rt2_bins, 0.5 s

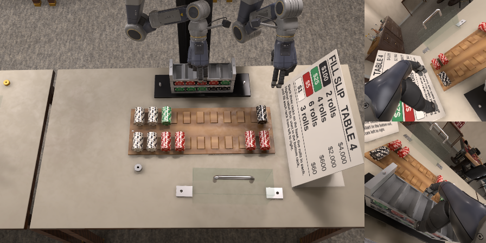R 274 30 121, 0 0 -100, 100 1 0, 69, tips 16 6 124, 24 90 125, 7 90 125, -10 42 56, -22 42 51. L 350 285 212, 0 0 -100, -100 0 0, 82, tips 15 2 125, 24 -95 125, 7 -95 125, -10 -40 66, -21 -39 60. Base. Camera 1061 -5 1303, -43 -3 -90, -1 100 -3

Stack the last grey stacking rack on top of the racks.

0 128 127 125 128 128 128 112 128 128 128 128 128 128 128 128 128 128 128 128 128 128 128 128 128 128 128 128 128 37 128 128 128 128 128 128 128 128 128 128 128 128 128 128 128 128 128 128
